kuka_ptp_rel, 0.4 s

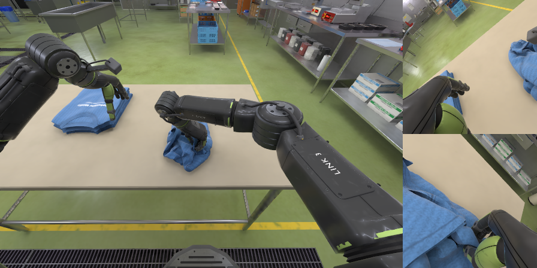R joints 87 -6 -97 62 -105 106 -34, 512 33 857, -2 17 -99, 18 -97 -17, 0, tips 16 45 121, 21 59 126, 4 56 124, -13 53 122, -27 55 109. L joints 74 53 -48 104 61 -92 39, 537 283 1024, 0 0 -100, -100 0 0, 96, tips 15 12 123, 21 -106 124, 4 -106 125, -13 -107 122, -28 -104 102. Torso joints 364. Base. Head 0 46. Camera 104 3 1334, 69 0 -72, 0 -100 0

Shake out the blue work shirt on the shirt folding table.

R: PTP_REL {A1 6.25, A2 6.69, A3 -1.05, A4 11.46, A5 0.34, A6 1.11, A7 -7.56}
R: SET_index({index_x 0.3, index_y -1.8, index_z -0.5})
R: SET_middle({middle_x 0.7, middle_y -1.2, middle_z -0.6})
R: SET_ring({ring_x 0.0, ring_y -1.0, ring_z 0.0})
L: PTP_REL {A1 -0.08, A2 0.03, A3 -0.01, A4 0.04, A5 -0.03, A6 0.07, A7 0.02}
